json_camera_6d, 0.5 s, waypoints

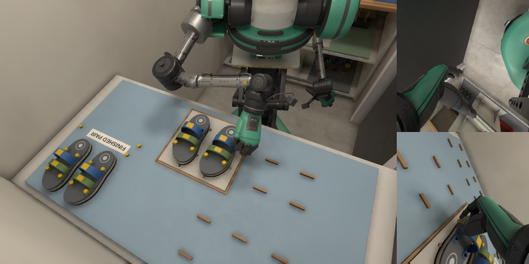R 145 56 778, -18 54 82, -11 82 -57, 2, tips 15 35 125, 16 59 126, 6 44 68, -10 42 60, -21 41 54. L 588 -174 1208, 2 -29 96, -78 -60 -17, 96, tips 15 12 123, 21 -106 124, 4 -106 125, -13 -107 122, -28 -104 102. Base. Camera 1596, -10 -57 -81
{"right": {"position": [0.145, 0.056, 0.778], "rotation": [0.977, 0.193, 0.087, -0.111, 0.817, -0.566], "gripper": 0.002, "thumb": [0.015, 0.035, 0.125], "index": [0.016, 0.059, 0.126], "middle": [0.006, 0.044, 0.068], "ring": [-0.010, 0.042, 0.060], "little": [-0.021, 0.041, 0.054]}, "left": {"position": [0.588, -0.174, 1.208], "rotation": [-0.628, 0.741, 0.238, -0.778, -0.604, -0.173], "gripper": 0.096, "thumb": [0.015, 0.012, 0.123], "index": [0.021, -0.106, 0.124], "middle": [0.004, -0.106, 0.125], "ring": [-0.013, -0.107, 0.122], "little": [-0.028, -0.104, 0.102]}, "base": [0.000, 0.000, 0.000]}

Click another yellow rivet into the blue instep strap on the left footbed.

{"right": {"position": [0.150, 0.035, 0.779], "rotation": [0.961, -0.066, 0.268, 0.216, 0.785, -0.580], "gripper": 0.000, "thumb": [0.015, 0.039, 0.124], "index": [0.017, 0.055, 0.124], "middle": [0.006, 0.044, 0.067], "ring": [-0.010, 0.042, 0.060], "little": [-0.021, 0.041, 0.054]}, "left": {"position": [0.588, -0.174, 1.208], "rotation": [-0.628, 0.741, 0.238, -0.778, -0.604, -0.173], "gripper": 0.096, "thumb": [0.015, 0.012, 0.123], "index": [0.021, -0.106, 0.124], "middle": [0.004, -0.106, 0.125], "ring": [-0.013, -0.107, 0.122], "little": [-0.028, -0.104, 0.102]}, "base": [0.000, 0.000, 0.000]}
